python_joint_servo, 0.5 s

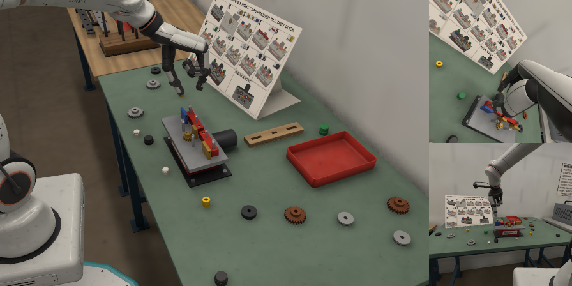R joints -44 -3 115 -56 54 38, 507 281 163, 7 -20 -98, 98 18 3, 18, tips 21 39 177, 21 93 178, 9 62 106, -14 57 93, -30 56 85. Torso joints 392. Base. Camera 358 -676 755, 17 75 -64, 98 -22 0
arm.servo_j([-0.759, -0.050, 2.008, -0.976, 0.946, 0.672])
arm.gripper.move(0.018)
arm.move_thumb(0.021, 0.039, 0.177)
arm.move_index(0.021, 0.093, 0.178)
arm.move_middle(0.009, 0.062, 0.106)
arm.move_ring(-0.014, 0.057, 0.093)
arm.move_little(-0.030, 0.056, 0.085)
torso.move(0.392)
base.move(0.000, 0.000, 0.000)

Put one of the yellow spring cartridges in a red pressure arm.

arm.servo_j([-0.868, 0.146, 1.791, -0.904, 0.969, 0.755])
arm.gripper.move(0.020)
arm.move_thumb(0.021, 0.038, 0.177)
arm.move_index(0.021, 0.095, 0.178)
arm.move_little(-0.030, 0.056, 0.084)
